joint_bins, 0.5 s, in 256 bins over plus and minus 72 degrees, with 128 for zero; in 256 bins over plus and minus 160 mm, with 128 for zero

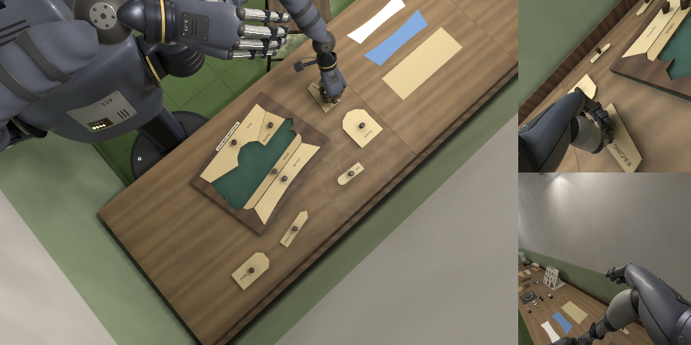R joints 148 -9 -78 85 -83 36 -77, 210 352 699, -25 73 -64, 79 54 30, 96, tips 15 -12 123, 21 106 124, 4 106 125, -13 107 122, -28 104 102. L joints 97 122 -139 87 138 -21 -71, 193 644 28, 0 0 -100, -100 -9 0, 12, tips 15 -31 124, 21 -57 126, 4 -59 125, -12 -52 122, -27 -54 109. Torso joints 790. Camera 524 212 1181, -15 8 -99, 43 91 1

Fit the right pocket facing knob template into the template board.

128 128 128 128 128 128 128 255 128 128 128 128 128 128 128 128 128 128 128 128 128 128 128 115 129 141 135 126 127 134 0 128 126 127 129 130 126 128 131 127 128 129 128 128 129 128 128
